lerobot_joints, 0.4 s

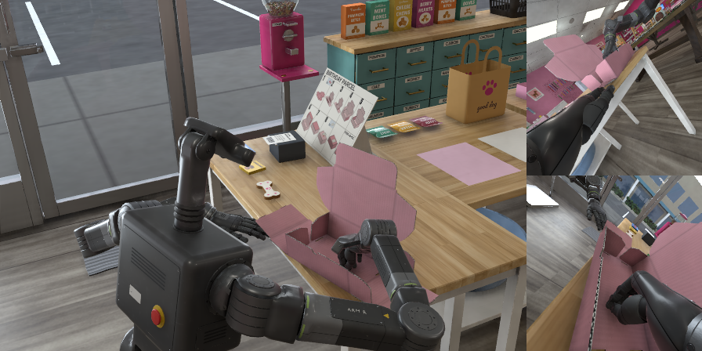R joints 83 41 -69 104 88 -58 -17, 519 -54 776, 4 11 -99, 29 95 12, 0, tips 12 49 121, 21 47 124, 4 51 124, -12 51 121, -28 53 109. L joints -2 58 13 112 111 -57 -62, 424 293 716, 22 -38 -90, -45 78 -43, 29, tips 55 -104 74, 27 -143 97, 5 -152 103, -18 -145 98, -40 -123 85. Torso joints 131. Base. Camera -462 -968 1738, 55 70 -45, 77 -64 -5
{"right_j1.pos": 83.0, "right_j2.pos": 41.3, "right_j3.pos": -68.7, "right_j4.pos": 104.1, "right_j5.pos": 87.6, "right_j6.pos": -57.8, "right_j7.pos": -16.7, "right_grip.pos": 0, "right_thumb_x.pos": 12.4, "right_thumb_y.pos": 48.5, "right_thumb_z.pos": 121.5, "right_index_x.pos": 20.8, "right_index_y.pos": 46.7, "right_index_z.pos": 124.0, "right_middle_x.pos": 4.2, "right_middle_y.pos": 50.9, "right_middle_z.pos": 124.2, "right_ring_x.pos": -12.2, "right_ring_y.pos": 50.7, "right_ring_z.pos": 121.4, "right_little_x.pos": -27.9, "right_little_y.pos": 52.7, "right_little_z.pos": 108.8, "left_j1.pos": -2.4, "left_j2.pos": 58.2, "left_j3.pos": 12.6, "left_j4.pos": 112.4, "left_j5.pos": 111.3, "left_j6.pos": -56.5, "left_j7.pos": -61.8, "left_grip.pos": 30, "left_thumb_x.pos": 55.5, "left_thumb_y.pos": -103.7, "left_thumb_z.pos": 74.3, "left_index_x.pos": 26.7, "left_index_y.pos": -143.3, "left_index_z.pos": 96.6, "left_middle_x.pos": 4.6, "left_middle_y.pos": -152.2, "left_middle_z.pos": 103.1, "left_ring_x.pos": -17.8, "left_ring_y.pos": -144.8, "left_ring_z.pos": 97.6, "left_little_x.pos": -39.6, "left_little_y.pos": -123.0, "left_little_z.pos": 84.9, "t1.pos": 131.4, "forward.pos": 0.0, "left.pos": 0.0, "turn_left.pos": 0.0}

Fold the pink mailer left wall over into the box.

{"right_j1.pos": 82.1, "right_j2.pos": 41.2, "right_j3.pos": -69.5, "right_j4.pos": 103.8, "right_j5.pos": 86.8, "right_j6.pos": -57.4, "right_j7.pos": -17.1, "right_grip.pos": 0, "right_thumb_x.pos": 19.1, "right_thumb_y.pos": 73.5, "right_thumb_z.pos": 107.3, "right_index_x.pos": 19.0, "right_index_y.pos": 31.9, "right_index_z.pos": 116.7, "right_middle_x.pos": 5.1, "right_middle_y.pos": 43.1, "right_middle_z.pos": 121.0, "right_ring_x.pos": -12.2, "right_ring_y.pos": 51.3, "right_ring_z.pos": 121.1, "right_little_x.pos": -27.8, "right_little_y.pos": 52.6, "right_little_z.pos": 108.8, "left_j1.pos": 18.0, "left_j2.pos": 59.4, "left_j3.pos": 0.6, "left_j4.pos": 101.3, "left_j5.pos": 118.3, "left_j6.pos": -69.2, "left_j7.pos": -67.2, "left_grip.pos": 31, "left_thumb_x.pos": 55.5, "left_thumb_y.pos": -103.6, "left_thumb_z.pos": 74.4, "left_index_x.pos": 25.9, "left_index_y.pos": -143.9, "left_index_z.pos": 96.8, "left_middle_x.pos": 3.7, "left_middle_y.pos": -154.3, "left_middle_z.pos": 101.1, "left_ring_x.pos": -17.8, "left_ring_y.pos": -144.9, "left_ring_z.pos": 97.4, "left_little_x.pos": -39.6, "left_little_y.pos": -123.0, "left_little_z.pos": 84.9, "t1.pos": 130.6, "forward.pos": -0.1, "left.pos": -0.2, "turn_left.pos": 0.0}
